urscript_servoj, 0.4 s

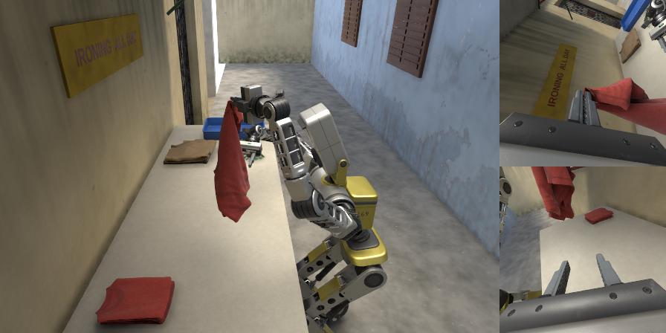R joints 100 79 -73 114 -40 56 -37, 406 -184 237, 31 87 -40, 94 -33 0, 50. L joints 134 33 -58 58 -65 70 -92, 437 123 618, 56 -82 -9, -8 6 -100, 3. Torso joints 232. Base. Camera 428 1203 923, -3 -89 -45, -100 4 -1
servoj([1.7400, 1.3823, -1.2825, 1.9928, -0.7030, 0.9770, -0.6409]) # right
rq_move(140) # right
servoj([2.3429, 0.5678, -1.0078, 1.0063, -1.1300, 1.2292, -1.5978]) # left
rq_move(249) # left
set_torso([0.232])
set_base([0.000, 0.000, 0.0000])

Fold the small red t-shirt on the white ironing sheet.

servoj([1.6802, 1.3649, -1.2903, 1.9854, -0.6414, 0.9583, -0.7557]) # right
servoj([2.2862, 0.5191, -0.9071, 0.8988, -0.9828, 1.3250, -1.7606]) # left
rq_move(243) # left
set_base([0.000, 0.000, 0.0002])
